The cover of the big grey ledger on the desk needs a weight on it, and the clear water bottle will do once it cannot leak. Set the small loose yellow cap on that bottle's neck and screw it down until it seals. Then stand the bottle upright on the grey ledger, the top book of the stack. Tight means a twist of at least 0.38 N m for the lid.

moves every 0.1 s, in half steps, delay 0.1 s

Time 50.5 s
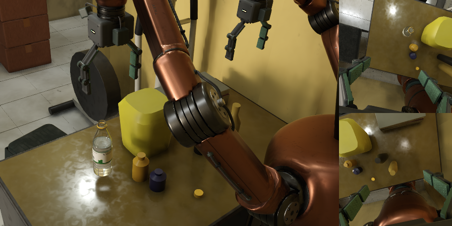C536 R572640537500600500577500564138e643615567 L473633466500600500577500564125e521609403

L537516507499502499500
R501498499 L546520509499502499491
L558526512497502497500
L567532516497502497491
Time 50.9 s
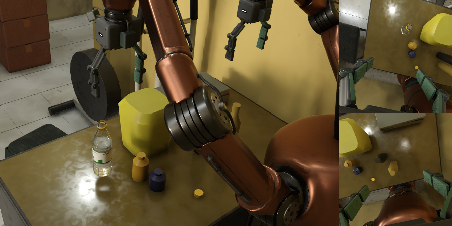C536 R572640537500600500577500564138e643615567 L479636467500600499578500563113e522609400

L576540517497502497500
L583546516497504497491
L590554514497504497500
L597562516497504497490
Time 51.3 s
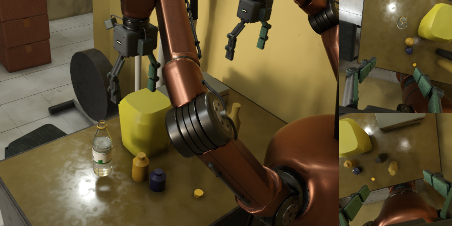C536 R572640537500600500577500564138e643615567 L491643470501600497579501562100e522610395

L603570516496504496500
L605578519496504496490
L607588521496504496500
L607598521495504494491e495506494
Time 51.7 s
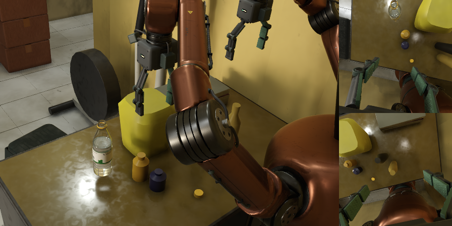C536 R572640537500600500577500564138e643615567 L506654473502600495580501560087e523611392

L604604520495506494500e489508500
L600608519496506493491e477516508
L596614517497506494500e474518513
L590620514497504494491e468522519
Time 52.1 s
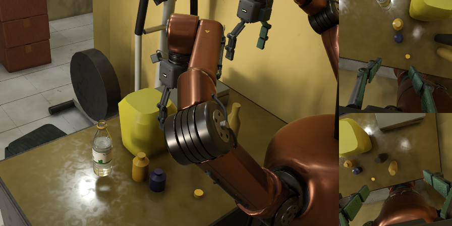C536 R572640537500600500577500564138e643615567 L521670476504600492581501558075e521612393

L586622513497504494500e469520526
L579624511497504494491e468520533
L569622509497504494500e469518537
L558622509497504494491e472516543
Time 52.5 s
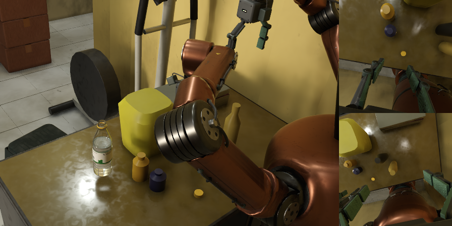C536 R572640537500600500577500564138e643615567 L533689478506599489583501556062e517614397

L547618506497504494500e476514544
L538614506499504496494e476516544
L531606504499504496500e476518544
L524598505499504496500e470526544
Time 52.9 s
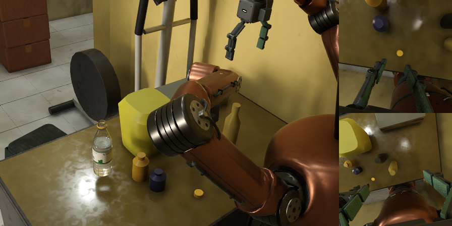C536 R572640537500600500577500564138e643615567 L540706479507599487584501555052e513616405

L518588502e470528539
L511580500500504497500e475526535
L509568497e484518526
L506556497499502499500e488512525
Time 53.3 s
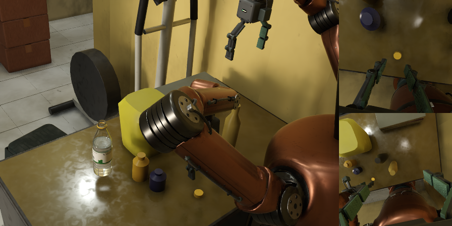C536 R572640537500600500577500564138e643615567 L542719479508599486585500553053e509619411

L506542497e491510520
L503530500e487514512
L501518499
hold
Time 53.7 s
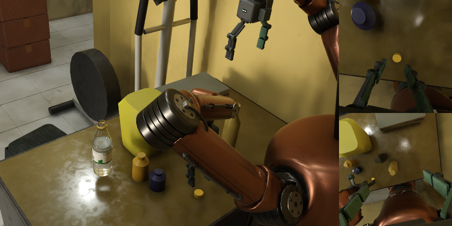C536 R572640537500600500577500564138e643615567 L543725479509598485585500553053e508621413

hold
L501500499
hold
hold
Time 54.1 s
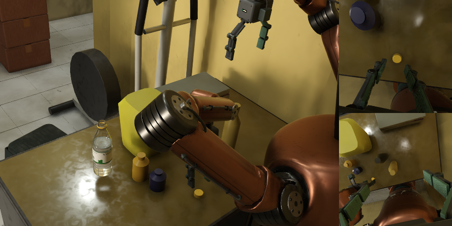C536 R572640537500600500577500564138e643615567 L543725479509598485585500553053e508621413

hold
L500502500
L503506500500500500497
L503512500
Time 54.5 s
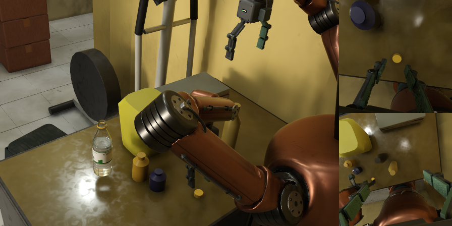C536 R572640537500600500577500564138e643615567 L543725479509598485585500553051e508621413

L504516499500502500496
L504522499
L504528496e487516509
L506532497e483522511
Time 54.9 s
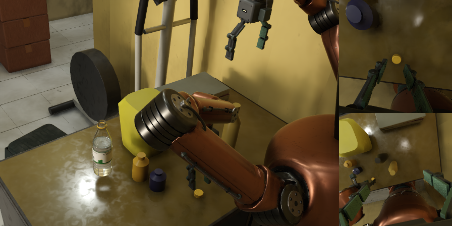C536 R572640537500600500577500564138e643615567 L543728479509598485585500552048e507622415

L504536499e481524512
L504536499501500499500e487520515
L503536500501500499497e490516515
L503532500e490516512
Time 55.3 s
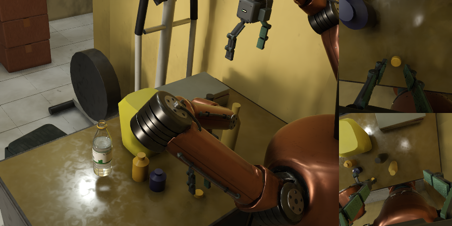C536 R572640537500600500577500564138e643615567 L544734479509598485585500552048e505625417

L501528499500500500496e488518511
L500522500500500500500
L500514500
hold
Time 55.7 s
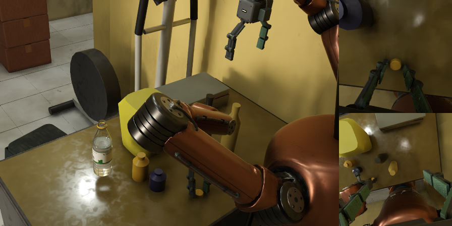C536 R572640537500600500577500564138e643615567 L544738479509598485585500552044e503627419

hold
hold
hold
L501500499500500500480
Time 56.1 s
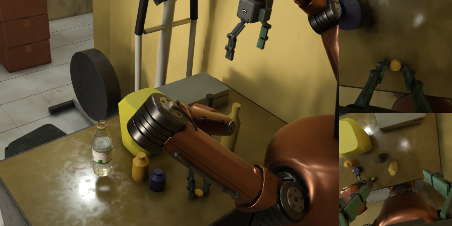C536 R572640537500600500577500564138e643615567 L544738479509598485585500552044e503627419

hold
hold
hold
hold
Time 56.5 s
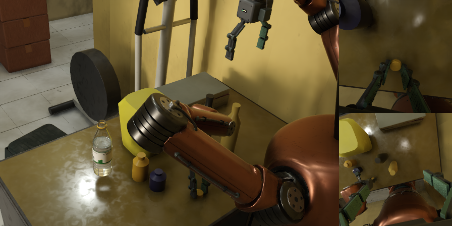C536 R572640537500600500577500564138e643615567 L544738479509598485585500552031e503627419

hold
hold
L500500500500500500504
hold
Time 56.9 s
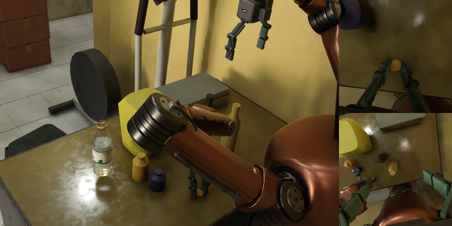C536 R572640537500600500577500564138e643615567 L544738479509598485585500552031e503627419

hold
hold
hold
L500498500
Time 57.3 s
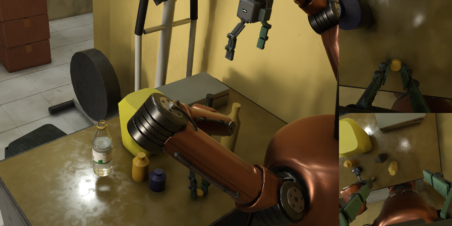C536 R572640537500600500577500564138e643615567 L544738479509598485585500552031e503627419

L500496500
L500492500500498500500
L500486500500496500500
L500482500500492500500
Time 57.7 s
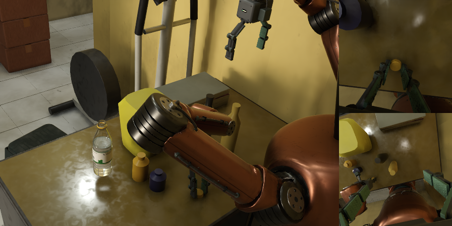C536 R572640537500600500577500564138e643615567 L544737479509598485585500553031e503627419

L499476499500490500500
L499472499500488500500
L500466500500486500500
L499462501500482500500
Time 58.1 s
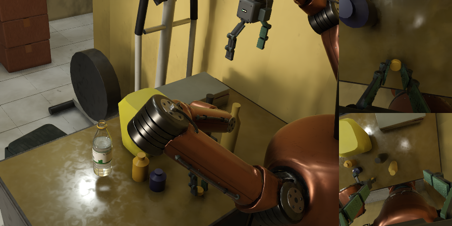C536 R572640537500600500577500564138e643615567 L544733478510598486582500557031e504626416

L499458501500478500500
L496452501500476500500
L494448503499472499500
L491442503499470499500
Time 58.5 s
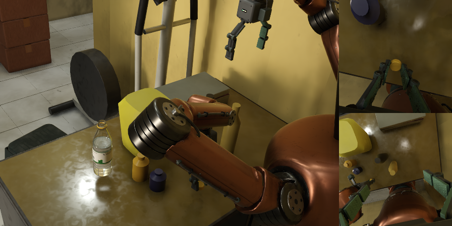C536 R572640537500600500577500564138e643615567 L543727479512598487575499567031e505625411

L489438502499468499500
L487436501499466501500e501502460
L484432501499464501500
L480430502499462501500
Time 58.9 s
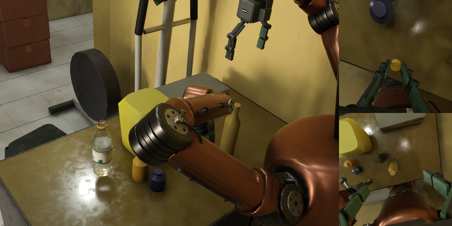C536 R572640536500600500577500564138e643615567 L541716479514598490560500580031e505625405

L476428503500460500500
L473426503499456499500
L472426502499454499500
L467424503499452499500
